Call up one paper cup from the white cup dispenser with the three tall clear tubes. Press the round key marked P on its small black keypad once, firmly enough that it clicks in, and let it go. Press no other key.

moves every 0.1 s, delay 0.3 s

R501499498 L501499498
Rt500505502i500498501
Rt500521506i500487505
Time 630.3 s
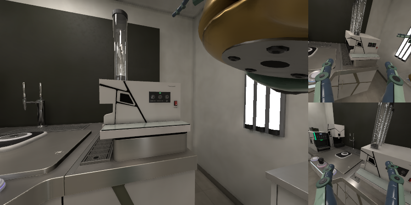C502 R508439320425507566564484575083t500451596i500549597e575486306 L433454246510507599599486491083t500550596i500451597e419511187

Rt500543505i500472507
Rt500559495i500464505
Rt500557483i500467502
Rt500536484
Rt500513492i500494500
Rt500505497i500488498
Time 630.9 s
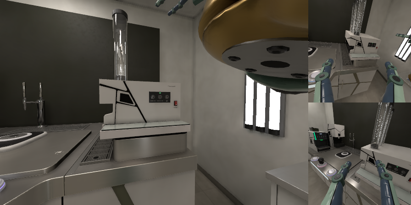C502 R508439320425507566564484575026t500490603i500527603e575486306 L433454246510507599599486491083t500550596i500451597e419511187

Rt500503498i500484493
Rt500494501i500484482
Rt500488501i500488470
Rt500489501i500489472
Rt500493500i500490478
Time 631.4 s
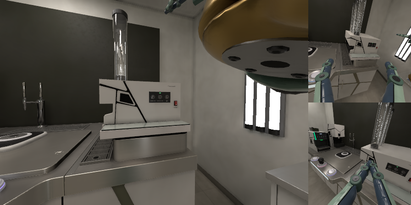C502 R508439320425507566564484575000t500513596i500517603e575486306 L433454246510507599599486491083t500550596i500451597e419511187

Rt500497500i500501493
Rt500498500i500502498
Ri500502498
R501503506500501500500
R501508517499503500500
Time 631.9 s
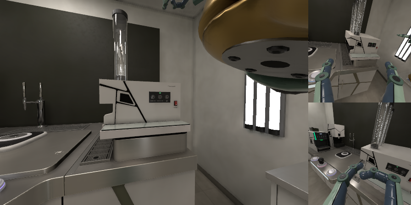C502 R508439320425507566564484575000t500501597i500505573e575486306 L433454246510507599599486491083t500550596i500451597e419511187

R501515528497505500500 L501500499
R500522537496507500500
R499527541497508500500
R499529541497508500500
R498531540496508500500
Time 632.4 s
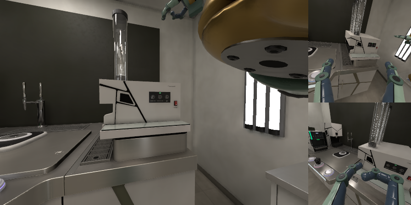C502 R508443328428509569567486573000t500500597i500507571e578488303 L433454246510507599599486491083t500550596i500451597e419511187

R497532539496508500500
R497531539496508500500e496502506
R497531540496509500500e494501510
R496530540496509500500e492499513
R496529540496508500500e490498515
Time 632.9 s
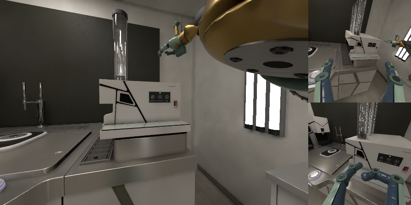C502 R507460352439514578578491562000t500500597i500507571e580491299 L433455246510507599599486491083t500550596i500451597e419511187

R496527541496508500500e485497519
R496527542496509500500
R496526543496509500500
R496524544496508500500
R495522544496508500500
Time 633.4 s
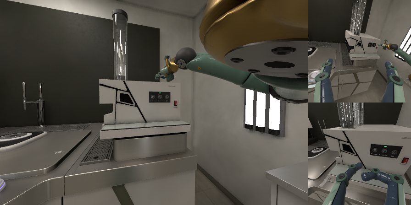C502 R505477375452521585587495550000t500500597i500507571e574491306 L433454246510507599599486491083t500550596i500451597e419511187

R494520545496508500500
R494515542496508500500
R494510537497507500500
R495505529498505500500
R496502521498504500500
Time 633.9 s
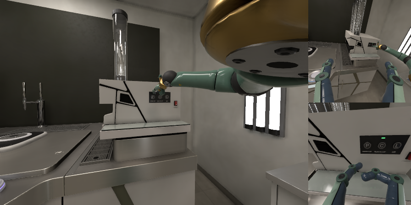C502 R502491401466528590593499536000t500500597i500507571e562486319 L433455246510507599599486491083t500550596i500451597e420511187

R498500511499503500500
R500499503
hold
hold
hold
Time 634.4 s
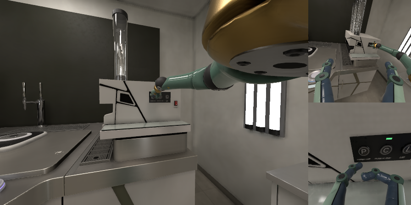C502 R499495417475533591596500526000t500500597i500507571e548482326 L433455246510507599599486491083t500550596i500451597e420511186

hold
hold
R500498497
R500497496
R501498497
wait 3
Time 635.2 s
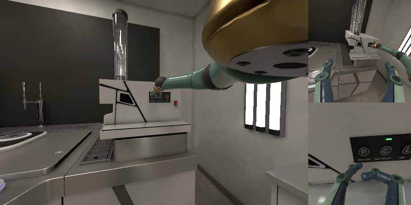C502 R499495416475532591596500526000t500500597i500507571e548482326 L433455246510507599599486491083t500550596i500451597e420511186

R501498500
R502498502
R502498503
R502498504
R502498503
R502498503
R501498503
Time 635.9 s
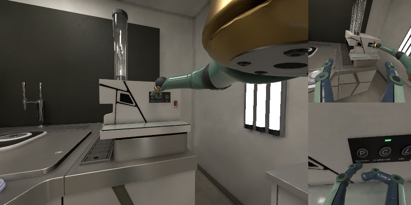C502 R500495418475533591596500526000t500500597i500507571e547482326 L433455246510507599599486491083t500550596i500451597e420511186

R500498503
R500498504
R500498504
R500498503
R500499503
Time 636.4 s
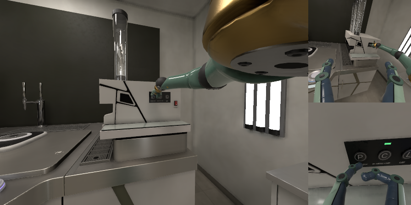C502 R500494421475532591596500526000t500500597i500507571e545481327 L433455246510507599599486491083t500550596i500451597e420511186

R499499503
R499498503
R499498502
R499499502
R500499502
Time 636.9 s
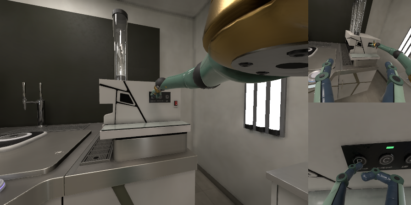C502 R499494424475533591596500526000t500500597i500507571e541481329 L433455246510507599599486491083t500550596i500451597e420511186

R501499498
hold
Rt500498501
hold
Rt500498501
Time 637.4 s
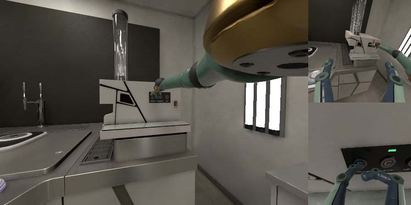C501 R499494425475532591596500526000t500501596i500507571e539481329 L433455246510507599599486491083t500550596i500451597e420511187

hold
Rt500498501
R501499495
R503499490t500497501
R506499482t500498501
R508498473t500501500
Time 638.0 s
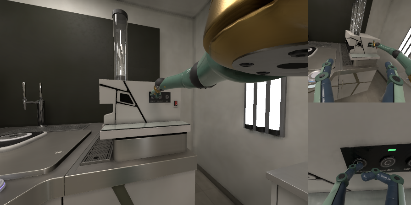C502 R499494425475532591596500526000t500501596i500507571e539481329 L433455246510507599599486491083t500550596i500451597e420511186

R510498466
R511498462
R509498467
R506499475
R503499485
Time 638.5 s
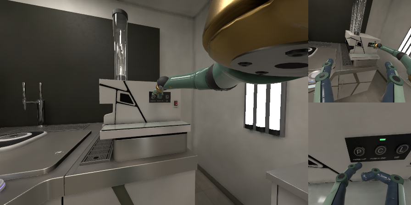C502 R502494414475532591596500526000t500500597i500507571e552483324 L434455246510507599599486491083t500550596i500451597e420511186

hold
R501499498
hold
hold
Rt500495501i500501505
